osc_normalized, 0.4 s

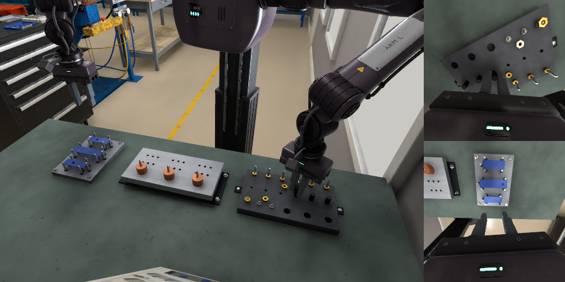R 403 -282 183, 0 0 -100, 34 -94 0, 34. L 311 368 53, 0 0 -100, -29 -96 0, 12. Base. Camera 824 395 571, -69 -38 -61, -49 87 0

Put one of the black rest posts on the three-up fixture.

[-0.001, -0.002, 0.000, 0.000, 0.000, 0.000, 0.38, 0.005, -0.015, 0.165, 0.000, 0.000, 0.000, 1.00, 0.000, 0.000, 0.000]
